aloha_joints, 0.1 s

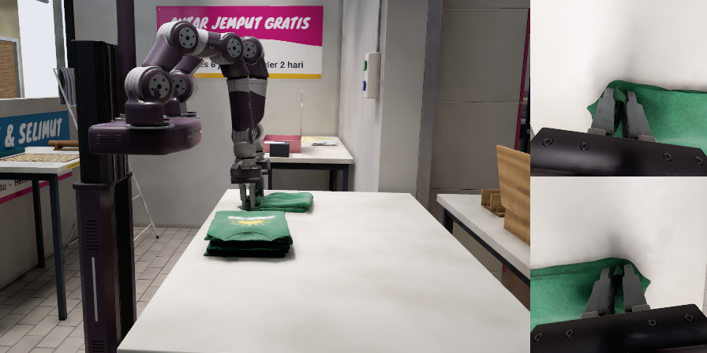R joints -44 36 48 88 -33 6 -10, 309 36 19, 7 -1 -100, -100 6 -7, 17. L joints 0 29 56 100 -5 -9 -95, 328 188 18, 8 -1 -100, 98 -17 8, 17. Torso joints 770. Base. Camera 453 -1531 400, -6 98 -18, 100 6 1
[0.007, 0.502, 0.972, 1.750, -0.082, -0.160, -1.666, 0.18, -0.771, 0.620, 0.844, 1.544, -0.574, 0.101, -0.166, 0.18, 0.770, 0.000, 0.000, 0.000]

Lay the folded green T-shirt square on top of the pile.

[0.006, 0.514, 0.968, 1.735, -0.083, -0.155, -1.664, 0.13, -0.761, 0.661, 0.793, 1.562, -0.551, 0.096, -0.196, 0.11, 0.770, 0.000, 0.000, 0.000]
